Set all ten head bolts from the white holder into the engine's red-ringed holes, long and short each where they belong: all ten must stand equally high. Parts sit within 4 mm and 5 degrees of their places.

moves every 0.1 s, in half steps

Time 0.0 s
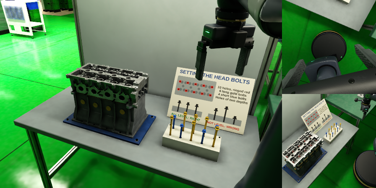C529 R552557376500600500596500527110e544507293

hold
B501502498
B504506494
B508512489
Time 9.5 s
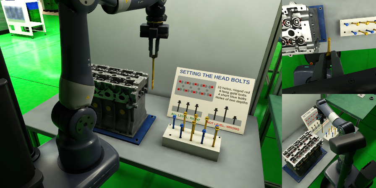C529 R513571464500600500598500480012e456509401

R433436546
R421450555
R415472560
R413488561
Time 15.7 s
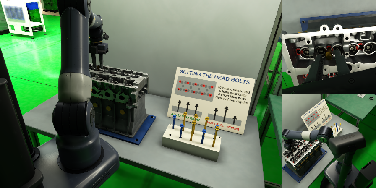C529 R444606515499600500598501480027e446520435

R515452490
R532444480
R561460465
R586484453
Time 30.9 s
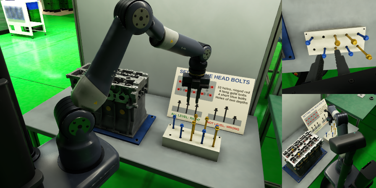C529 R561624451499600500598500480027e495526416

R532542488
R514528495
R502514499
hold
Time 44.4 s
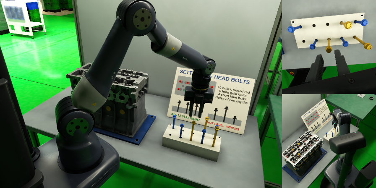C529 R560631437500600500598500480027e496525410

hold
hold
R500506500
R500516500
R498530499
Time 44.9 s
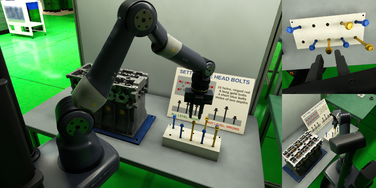C529 R560634437500600500598500480027e496525411

R498538499501500498494
R498532499
R498520499500500500500
R500508500
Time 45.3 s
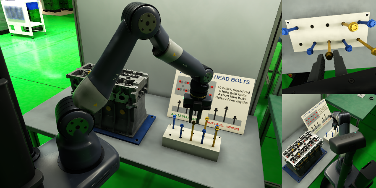C529 R560640437500600500598500480021e499528412

hold
hold
R499498498500500500479
hold
hold
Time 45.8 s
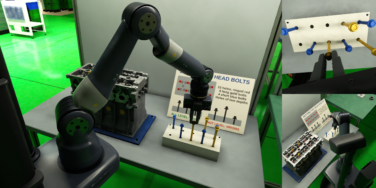C529 R560640437500600500598500480013e499528412

hold
R498498499
R498488499
R500472500
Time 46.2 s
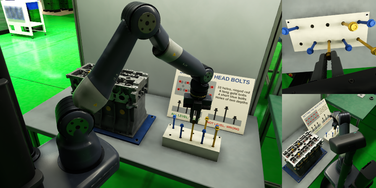C529 R560639437500600500598500480012e499527412

R500444500
R498420499
R494404500
R489396503
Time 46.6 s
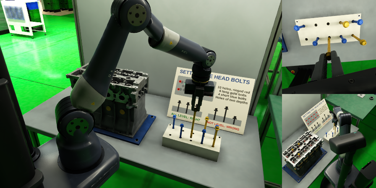C529 R559620437500600500598500480012e492522409

R477394508
R465398515
R448410523
R436418530
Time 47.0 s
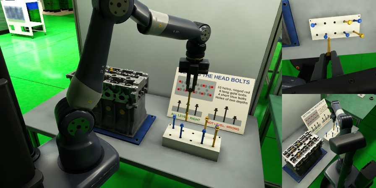C529 R550599442500600500598500480012e480515406

R426424534
R424430535
R422434537
R420434536
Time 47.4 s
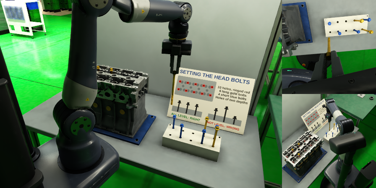C529 R533584450500600500598499480012e466511403

R422434537
R421432538
R422434537
R420436536
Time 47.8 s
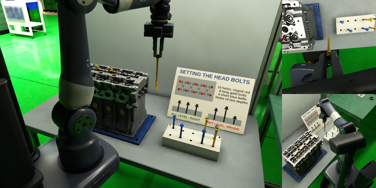C529 R516569458500600500598499480012e457509399

R414442541
R409454544
R409470544
R404480546
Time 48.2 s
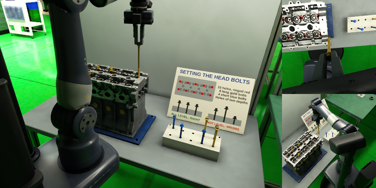C529 R496560468501600500598499480012e451508397

R400492545
R400498547
R402500546
R400502547
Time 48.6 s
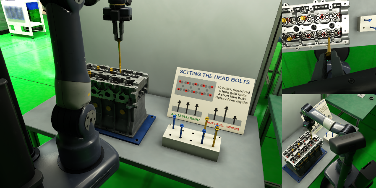C529 R474559479501600500598499480012e449508398

R400506547
R407514545
R426536534
R452554522
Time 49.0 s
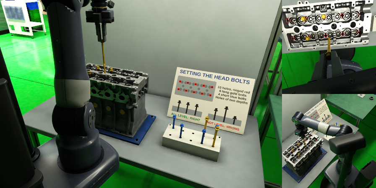C529 R456565487501600500598499480012e448508403

R478550511
R495536503
R502518501
R502504499
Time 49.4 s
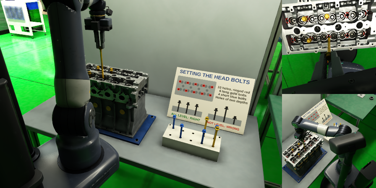C529 R454572488500600500598500480012e448509404

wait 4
R502498499
hold
R502500499
hold
hold
R501506498
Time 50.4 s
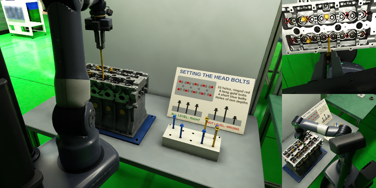C529 R455572488500600500598500480012e448509404

R501514498
R501520498
R501520498
R501522498
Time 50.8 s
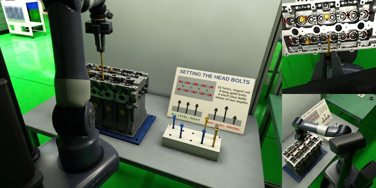C529 R454576488500600500598500480012e448509404

R501526498
R501526498
R501526498
R501524498
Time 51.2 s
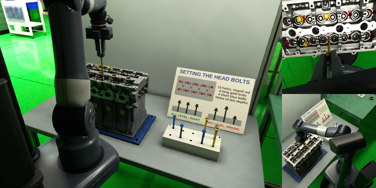C529 R454582488500600500598500480012e448509405

R501522498
R501522498
R501524498
R502530499
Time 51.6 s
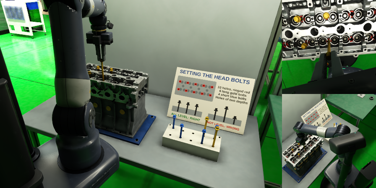C529 R454587488500600500598500480012e448509406

R502538499
R501544498
R501542498
R501530498
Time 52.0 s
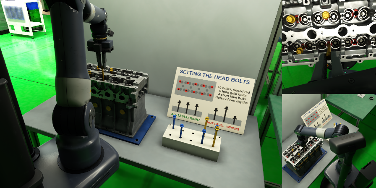C529 R454597488500600500598500480012e448509409

R501520498
hold
hold
R502498499
hold
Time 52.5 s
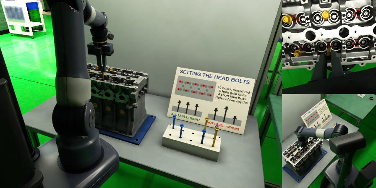C529 R454599488500600500598500480012e448510410

R501502498
R501520498
R501538498
R500532500
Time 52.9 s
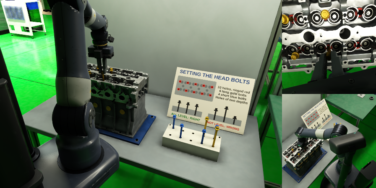C529 R454604488500600500598500480012e448510411

R501520498500500500515
R501508498
hold
hold
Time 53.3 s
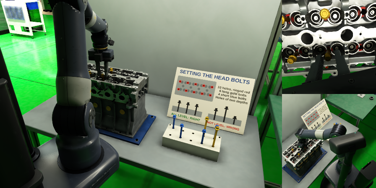C529 R454607488500600500598500480027e448510413

R502498499
R502486499
R503472497
R517454492
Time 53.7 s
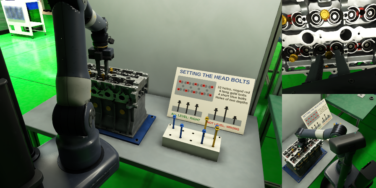C529 R455604488500600500598500480027e448510411

R537444485
R567460477
R594486468
R606500463
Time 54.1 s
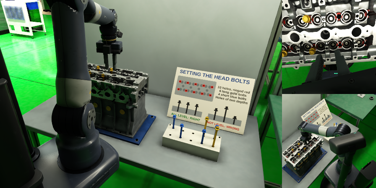C529 R468596483500600500598500480027e450509406

R606502463
R606504463
R606504463
R606504463
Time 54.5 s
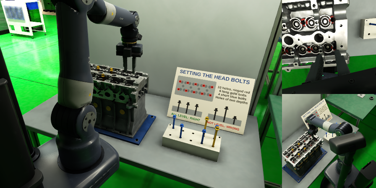C529 R491597475499600500598501480027e454509405

R608506463
R605512465
R605518465
R603524464
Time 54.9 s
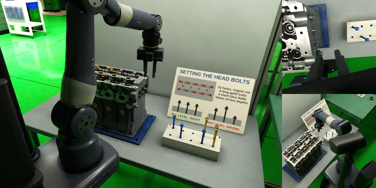C529 R514599467499600500598501480027e462511407

R603532466
R598538467
R596542466
R599544465
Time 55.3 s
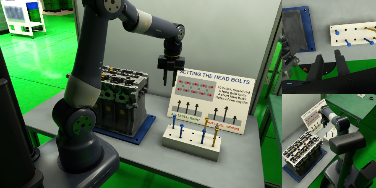C529 R535607459499600500598501480027e475515412

R598542467
R596542466
R596542468
R598544467
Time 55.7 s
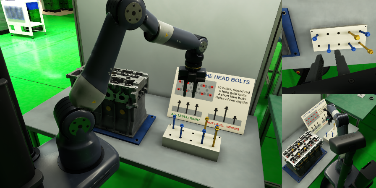C529 R557617452499600500598501480027e490523414

R591544469
R580548472
R562550480
R539544488
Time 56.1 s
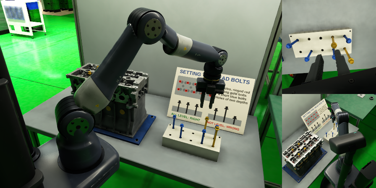C529 R575627445499600500598501480027e504533415

R516530494
R503514497
R498502499
hold
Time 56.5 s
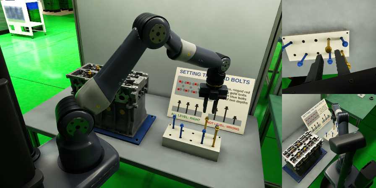C529 R577631445500600500598500480027e507535416

hold
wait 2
R496498499
hold
hold
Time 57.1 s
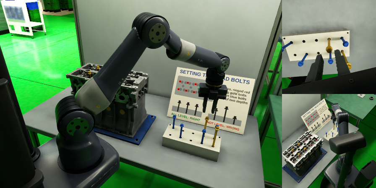C529 R577631445500600500598500480027e507535416

hold
R498506499
R498516499
R499528498
R499536498500500500494
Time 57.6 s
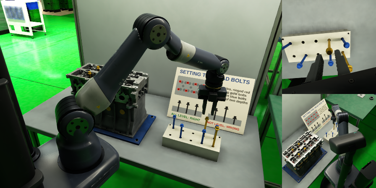C529 R577635445500600500598500480027e508536416

R501532498
R498520499
R498510499
hold
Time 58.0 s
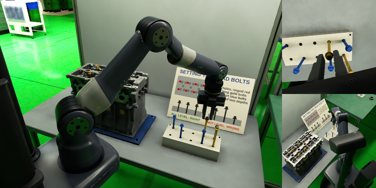C529 R577640445500600500598500480021e509538417

hold
R499498498500500500479
hold
hold
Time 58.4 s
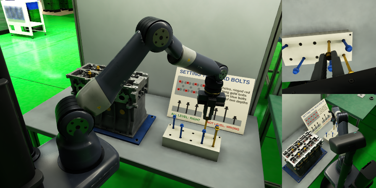C529 R577640445500600500598500480013e509538417

hold
R498496499
R498486499
R498470499
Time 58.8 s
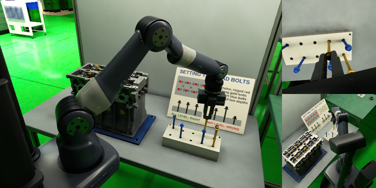C529 R577638445500600500598500480012e509538417

R500442500
R498418499
R494400500
R488392505
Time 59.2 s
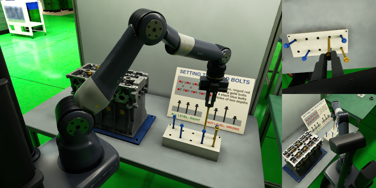C529 R576620445500600500598500480012e504532415

R474392512
R457398519
R442410530
R429426539
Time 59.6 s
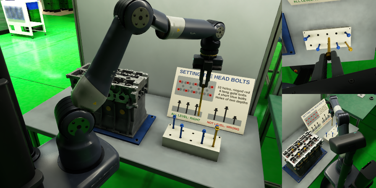C529 R566599451500600500598500480012e494524413

R422434541
R417438544
R416440543
R417440544
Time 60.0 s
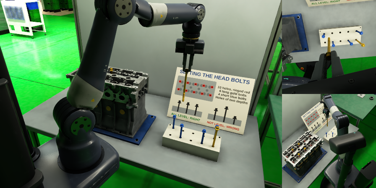C529 R548586461500600500598500480012e481517413

R417438546502500501500
R417440544
R416438543
R416438543
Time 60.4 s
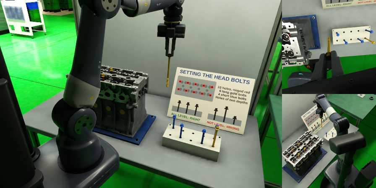C529 R530572471500600500598500480012e470513412

R415442545
R415448545
R413456547
R408464549
